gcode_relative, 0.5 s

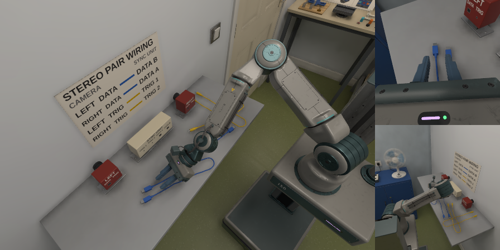R 504 -385 72, 81 -22 -54, -26 -96 0, 29. Base. Camera 630 -76 821, -40 -46 -80, -72 70 -4

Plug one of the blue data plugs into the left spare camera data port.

G91 G1 X12.7 Y-2.3 Z-6.7 A0.0 B0.0 C0.3 S29.0
